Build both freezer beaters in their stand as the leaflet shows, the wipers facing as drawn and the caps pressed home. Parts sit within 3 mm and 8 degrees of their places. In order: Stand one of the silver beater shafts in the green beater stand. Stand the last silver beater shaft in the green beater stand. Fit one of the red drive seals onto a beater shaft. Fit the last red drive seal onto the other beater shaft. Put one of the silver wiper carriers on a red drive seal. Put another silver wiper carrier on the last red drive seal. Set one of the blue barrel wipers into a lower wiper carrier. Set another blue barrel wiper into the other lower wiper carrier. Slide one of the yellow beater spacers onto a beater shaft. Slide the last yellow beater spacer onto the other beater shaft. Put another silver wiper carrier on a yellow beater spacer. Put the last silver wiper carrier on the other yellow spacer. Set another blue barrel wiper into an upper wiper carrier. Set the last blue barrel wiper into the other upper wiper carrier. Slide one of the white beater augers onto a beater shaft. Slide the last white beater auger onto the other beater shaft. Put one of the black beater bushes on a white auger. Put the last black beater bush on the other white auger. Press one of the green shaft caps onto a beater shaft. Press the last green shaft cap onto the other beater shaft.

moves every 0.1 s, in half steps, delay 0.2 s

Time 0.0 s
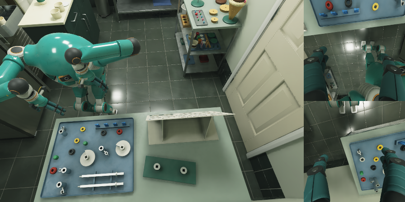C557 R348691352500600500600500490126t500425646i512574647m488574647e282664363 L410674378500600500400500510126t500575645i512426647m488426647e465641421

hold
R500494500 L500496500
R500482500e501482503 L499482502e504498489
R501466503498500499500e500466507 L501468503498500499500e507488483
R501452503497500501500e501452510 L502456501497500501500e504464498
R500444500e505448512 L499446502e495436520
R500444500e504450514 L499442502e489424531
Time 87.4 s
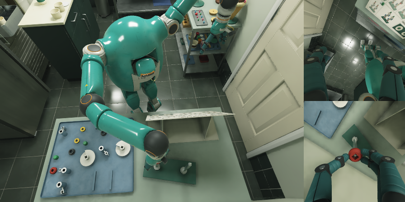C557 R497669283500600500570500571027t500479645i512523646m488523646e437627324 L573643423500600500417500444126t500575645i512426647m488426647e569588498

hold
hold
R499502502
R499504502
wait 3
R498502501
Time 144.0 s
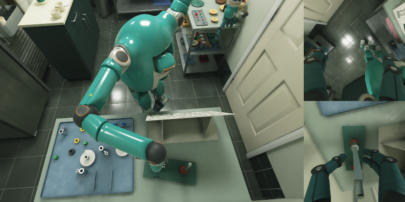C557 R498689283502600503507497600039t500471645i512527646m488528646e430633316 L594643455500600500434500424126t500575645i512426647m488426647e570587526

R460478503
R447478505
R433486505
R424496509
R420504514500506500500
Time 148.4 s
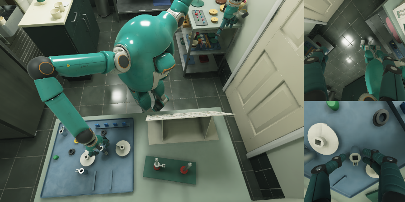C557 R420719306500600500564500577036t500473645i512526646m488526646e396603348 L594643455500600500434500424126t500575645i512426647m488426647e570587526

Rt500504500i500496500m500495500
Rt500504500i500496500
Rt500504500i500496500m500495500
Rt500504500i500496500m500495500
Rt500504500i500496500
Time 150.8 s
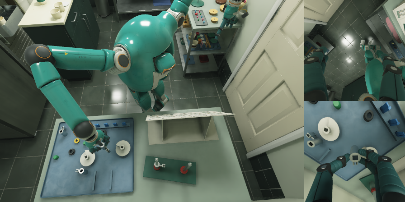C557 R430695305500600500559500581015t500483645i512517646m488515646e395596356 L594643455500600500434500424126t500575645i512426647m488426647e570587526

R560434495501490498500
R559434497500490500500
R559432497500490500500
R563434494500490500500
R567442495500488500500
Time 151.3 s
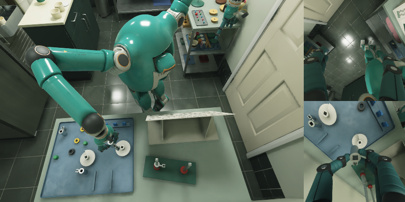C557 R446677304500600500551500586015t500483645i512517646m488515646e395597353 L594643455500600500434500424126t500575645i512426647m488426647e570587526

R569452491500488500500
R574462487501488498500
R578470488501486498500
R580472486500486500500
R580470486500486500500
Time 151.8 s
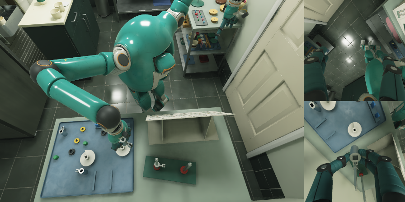C557 R465664302500600500541500591015t500483645i512517646m488515646e402609337 L594643455500600500434500424126t500575645i512426647m488426647e570587526

R580468489500486500500e576568427
R582468490498486499500 Le498498499
R582470490498486499500e587524455
R580470489498486499500e584496472
R579490483502488501500e582488478 Le501498498
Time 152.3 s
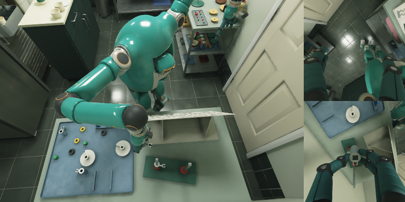C557 R487655298500600500528500596015t500483645i512517646m488515646e423624319 L594643455500600500435500424126t500575645i512426647m488426647e570587526

R581496475500490500500e575480486
R584508472500490500500e578482488
R584498472498490499500e579480495
R581496473497492498500e580482500
R578504473498492499500
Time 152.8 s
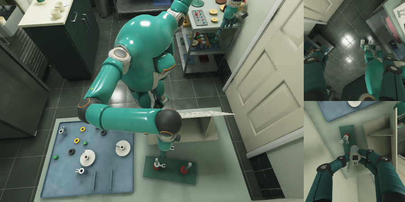C557 R510653292500600501518499598015t500483645i512517646m488515646e446620315 L594643455500600500435500424126t500575645i512426647m488426647e570588526

R575508474498494499500
R567512476500496500500
R550508480
R533506485
R516502493
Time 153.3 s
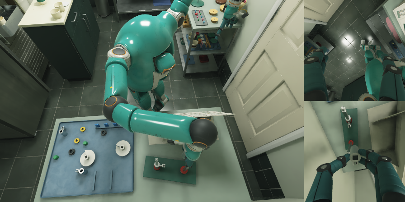C557 R530655285499600501512499599015t500483644i512517646m488515646e468620317 L594643455500600500434500424126t500575645i512426647m488426647e570587526

hold
R500500500498500499500
hold
R500498500
hold
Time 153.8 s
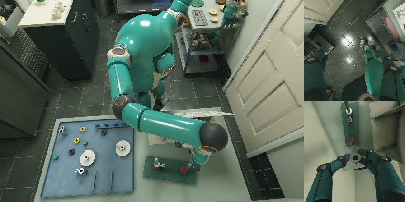C557 R533656284500600500512500599015t500483644i512517646m488515646e470620317 L594643455500600500434500424126t500575645i512426647m488426647e570587526

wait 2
R499500497
R499500494501500498500
R501500491
R500498488503498499500
R499498487504498498500
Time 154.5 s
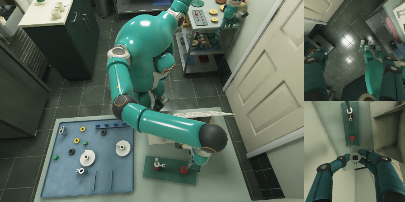C557 R533656282501600500512500599015t500483644i512517646m488515646e471620317 L594643455500600500434500424126t500575645i512426647m488426647e570587526

R499500487
R499502487501500498500
R499504490501500498500
R499510494
R500512500
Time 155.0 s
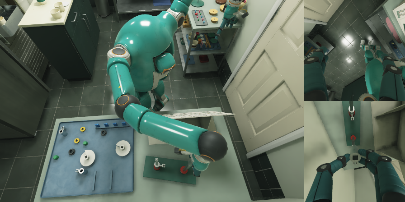C557 R533656279502600503512497599015t500483644i512517646m488515646e473620318 L594643455500600500434500424126t500575645i512426647m488426647e570587526

R500512500
R500510500
R500508500
R500504500
R500502500
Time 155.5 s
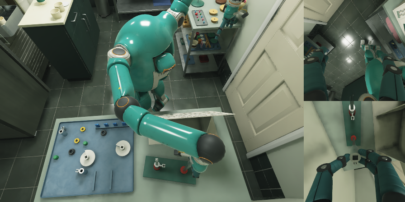C557 R533660279502600503512497599015t500483644i512517646m488515646e472622317 L594643455500600500434500424126t500575645i512426647m488426647e570587526

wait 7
R500500500
hold
R500502500
R500502500
R500502500
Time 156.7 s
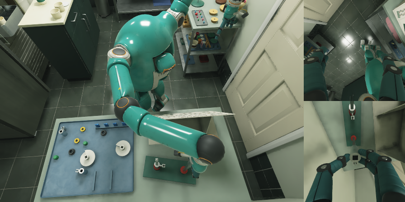C557 R533660279502600503512497599015t500483644i512517646m488515646e472622317 L594643455500600500434500424126t500575645i512426647m488426647e570587526

R499502502
R499504502
R500504500
R500504500
R500504500
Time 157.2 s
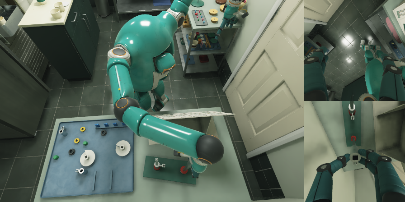C557 R533662279502600503512497599015t500483644i512517646m488515646e471623317 L594643455500600500434500424126t500575645i512426647m488426647e570587526

R500502500
R500504500
R500508500
R500510500
R500508500e494498499
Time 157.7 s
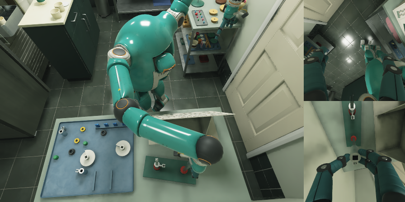C557 R533663279502600503512497599015t500483644i512517646m488515646e471624317 L594643455500600500434500424126t500575645i512426647m488426647e570587526

R500508500
R502508501
R500508500
R500510500
R500510500
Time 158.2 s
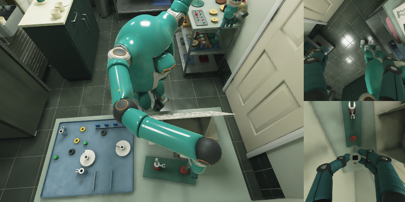C557 R533666279502600503512497599015t500483644i512517646m488515646e470625316 L594643455500600500435500424126t500575645i512426647m488426647e570588526

R500510500t500520491m500483492
R499510502
R497508501
R498508499
R500510500
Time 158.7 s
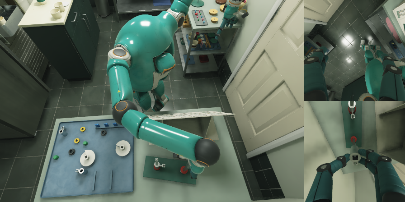C557 R533669279502600503512497599015t500483645i512517646m488514646e469626316 L594643455500600500434500424126t500575645i512426647m488426647e570588526

R502510501
R500508500
R499510502
R500510500
R500510500
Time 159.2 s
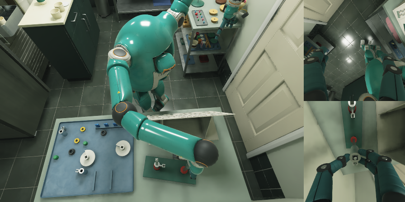C557 R533672279502600503512497599015t500483645i512517646m488514646e468628315 L594643455500600500434500424126t500575645i512426647m488426647e570588526

R500510500
R500510500
R500510500
R499510502
R497508501
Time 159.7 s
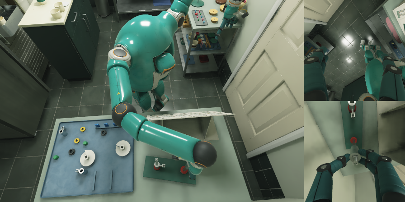C557 R533676279502600503512497599015t500483645i512517646m488514646e468629315 L594643455500600500434500424126t500575645i512426647m488426647e570588526

R498508499
R500510500
R502512501
R502510501
R502508501
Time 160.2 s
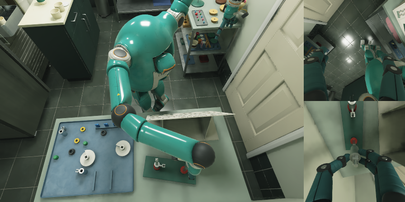C557 R533679279502600503512497599015t500483645i512517646m488514646e467631315 L594643455500600500434500424126t500575645i512426647m488426647e570588526

R500508500
R498510499
R500510500
R500510500
R500508500
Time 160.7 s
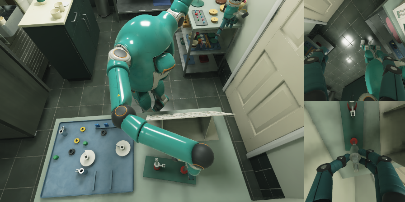C557 R533682279502600503512497599015t500483645i512517646m488514646e467632314 L594643455500600500434500424126t500575645i512426647m488426647e570588526

R500508500
R500508500
R499510502
R500510500
R500510500
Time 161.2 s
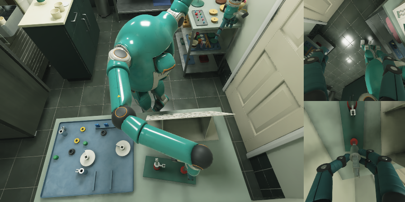C557 R533684279502600503512497599015t500483645i512517646m488514646e467634314 L594643455500600500434500424126t500575645i512426647m488426647e570588526

R500510500
R500510500
R500508500
R500508500
R500510500
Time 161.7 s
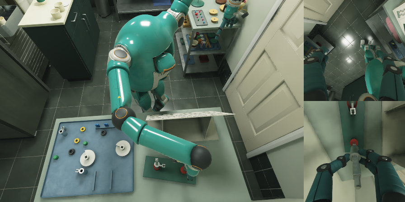C557 R533688279502600503512497599015t500483645i512517646m488514646e466635314 L594643455500600500434500424126t500575645i512426647m488426647e570588526

R502508501
hold
R500500500
hold
hold
Rt500510496i500491497m500491497
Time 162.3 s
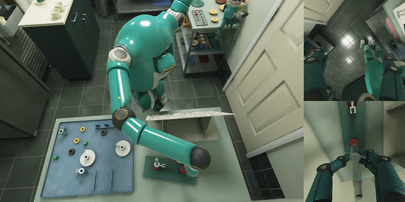C557 R533689279502600503512497599015t500483645i512517646m488514646e466636314 L594643455500600500434500424126t500575645i512426647m488426647e570588526

Rt500501500i500499500m500499500
Rt500499500i500501500m500501500
Rt500498500i500503500m500503500
Rt500497499i500504499m500504499
Rt500492500i500508500m500510500
Rt500492500i500508500m500510500
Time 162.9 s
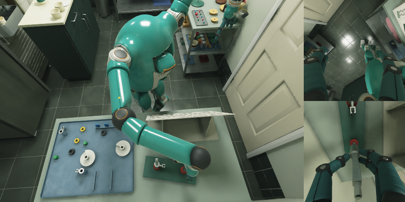C557 R533689279503600503512497599021t500480645i512519646m488517646e466636314 L594643455500600500434500424126t500575645i512426647m488426647e570588526

Rt500493501
Rm500504500
hold
hold
hold
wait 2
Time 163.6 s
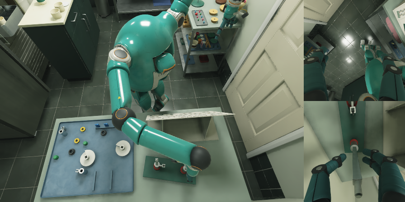C557 R533689279502600503512497599039t500471646i512527646m488527646e466636314 L594643455500600500434500424126t500575645i512426647m488426647e570588526

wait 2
R496486500
R491468499e492478502
R490448501
R489434503
R480426502
R471420498
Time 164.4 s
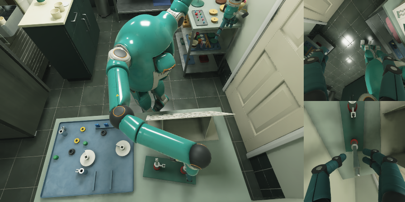C557 R531679279503600503512497599039t500471646i512527646m488527646e465631314 L594643455500600500434500424126t500575645i512426647m488426647e570587526

R459430505500498500500
R449446518500496500500t500501500
R433464531498492499500t500505499i500498500m500497500
R420482537498490499500t500502500e399484503
R416492540499490497500t500505499i500497500m500496500 Le498498499
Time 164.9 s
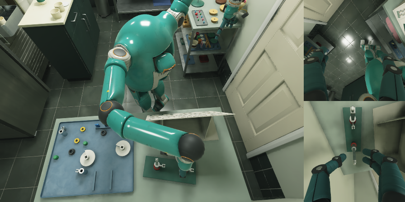C557 R518662283503600502508498600037t500472646i512527646m488527646e452624314 L594643455500600500434500424126t500575645i512426647m488426647e570587526

R416494540501490498500t500501500m500498500
R419490539499490497500t500503500m500498500
R421500540500490500500t500506498i500496499m500495499
R420500537501490498500t500501500i500499500m500499500
R419504534501490498500t500498501
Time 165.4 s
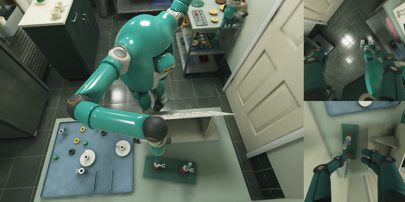C557 R495660293505600500499500600029t500477645i512524646m488523646e425619320 L594643455500600500434500424126t500575645i512426647m488426647e570587526

R419514534500490496500i500500501
R420524533500488496500
R421528528502488497500
R422530527502488497500
R421532528503488495500e440476573
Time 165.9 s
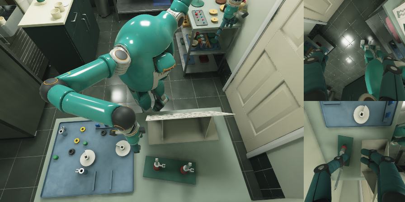C557 R473665303508600501488500599030t500476646i512523647m488522646e402612335 L594643455500600500434500424126t500575645i512426647m488426647e570587526

R421532528503488495500
R422534527501488494500
R420534526500488496500
R421534528500488496500
R420532530502488497500
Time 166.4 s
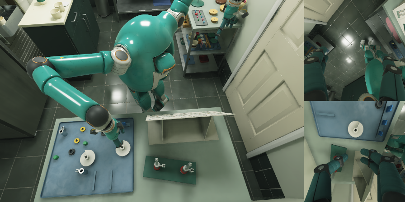C557 R452674310513599503477500597030t500476646i512523647m488522646e388606356 L594643455500600500435500424126t500575645i512426647m488426647e570587526

R425528526502490497500
R434526522500490496500
R449520518499492497500
R465514511500494500500e495492523
R482508505
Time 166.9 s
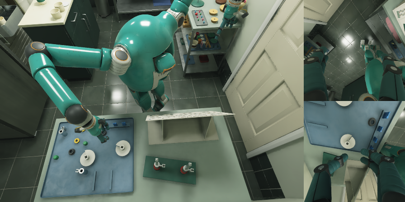C557 R433682317517598505468500595030t500476646i512523647m488522646e381605372 L594643455500600500434500424126t500575645i512426647m488426647e570587526

hold
hold
hold
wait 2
B501502498
B505507491
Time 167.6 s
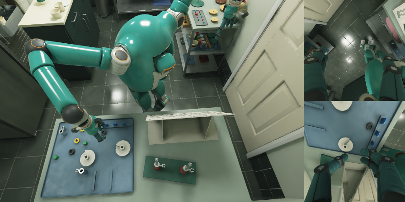C557 R431683318516599506466500594030t500476646i512523647m488522646e381604374 L594643455500600500434500424126t500575645i512426647m488426647e570587526

B511514482
B518520474
B522526467
B525529462
B527531460
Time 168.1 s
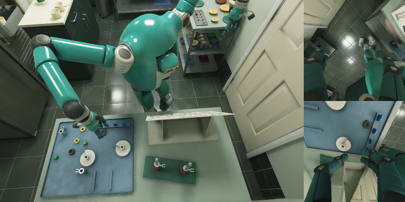C557 R432683324517599504474500597030t500476646i512523647m488522646e387604383 L605643448500600500429500430126t500575645i512426647m488426647e587587521

B527531460
B525529462
B522526466
B518521472
B512515480
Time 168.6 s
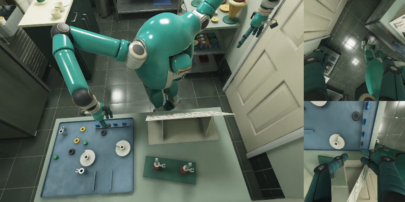C557 R437683335517599502488500599030t500476646i512523647m488522646e401604401 L627643433500600500419500441126t500575645i512426647m488426647e618587507

B506508490
hold
hold
hold
hold
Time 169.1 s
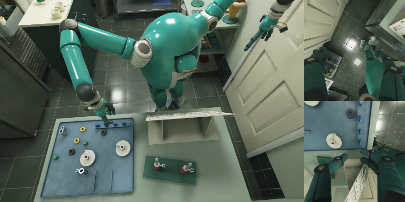C557 R438683338517599501492500600030t500476646i512523647m488522646e405604405 L631643428500600500417500444126t500575645i512426647m488426647e626587503

hold
hold
hold
hold
R503510503t500501500
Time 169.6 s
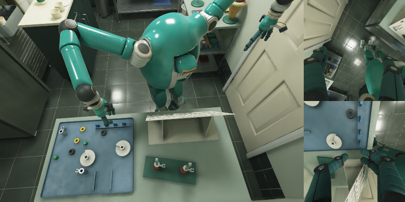C557 R438683338517599501492500600030t500476646i512523647m488522646e405604405 L631643428500600500417500444126t500575645i512426647m488426647e626587503

R508522507i500499500
R514534510m500499500
R515544513t500501500m500501500
R517554518t500504499i500497500m500498500
R519558520t500502500i500498500
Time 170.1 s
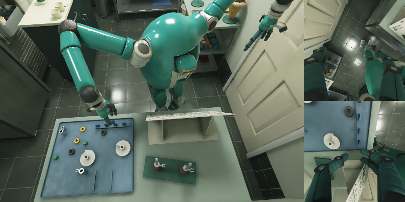C557 R441690340517599501492500600028t500477646i512522647m488522646e405604403 L631643428500600500417500444126t500575645i512426647m488426647e626587503

R519560520t500504499i500497499m500497500
R519562520t500500501i500499500m500499500
R516558515500498500500t500499500
R512548510t500499500
R506538506
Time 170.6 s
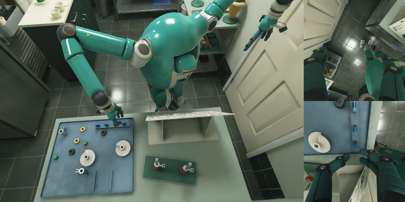C557 R446707345517599501491500600023t500479646i512520646m488520646e405604396 L631643428500600500417500444126t500575645i512426647m488426647e626587503

R503528503
R501516502
hold
hold
hold
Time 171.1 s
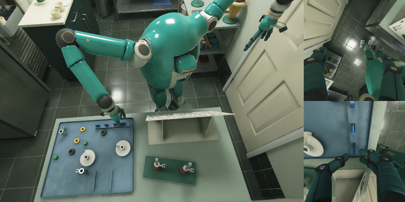C557 R447713346517599502491500600024t500479645i512520647m488520646e405605391 L631643428500600500417500444126t500575645i512426647m488426647e626587503

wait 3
R499504498
R495510494
R497514497
R498516499
R500518500
R502518501
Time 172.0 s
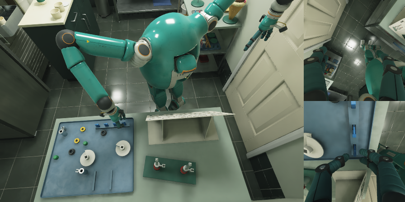C557 R446715346517599502491500600023t500479645i512520647m488520646e406606389 L631643428500600500417500444126t500575645i512426647m488426647e626587503

R500514500
R498510499
R500506500
hold
hold
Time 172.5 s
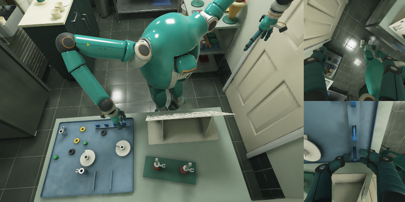C557 R446719346517599501491500600023t500479645i512520647m488520646e406607386 L631643428500600500417500444126t500575645i512426647m488426647e626587503

Rt500504500i500496500m500497500
Ri500495500m500496500
Rt500504500i500495500
Rt500504500i500495500m500496500
Rt500504500i500495500m500496500
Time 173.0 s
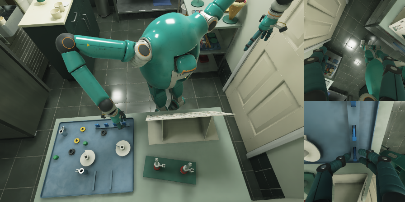C557 R446719346517599501491500600016t500483645i512516647m488517646e406607386 L631643428500600500417500444126t500575645i512426647m488426647e626587503

Rt500504500i500495500m500496500
Rt500504500i500495500m500496500
Rt500504500i500495500m500496500
Rt500504500i500495500m500496500
Rt500504500i500495500m500496500
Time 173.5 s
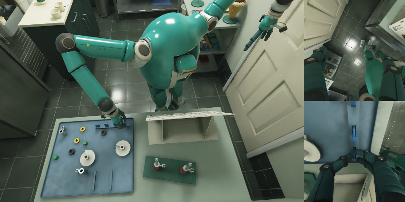C557 R446719346517599501491500600005t500489645i512509647m488512646e406607386 L631643428500600500417500444126t500575645i512426647m488426647e626587503

Rt500502499i500498499m500499499
Rt500506497i500496497m500496498
Rt500510495i500493496m500493497
Rt500511494i500492496m500491496
Rt500511495
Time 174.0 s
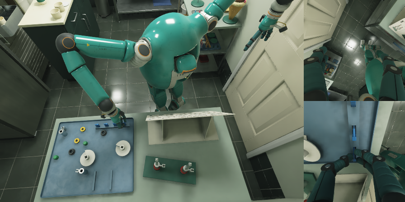C557 R446719346517599501491500600001t500490645i512507646m488511646e406607386 L631643428500600500417500444126t500575645i512426647m488426647e626587503

hold
Rt500510496i500492497
hold
hold
R501498498
R501494498
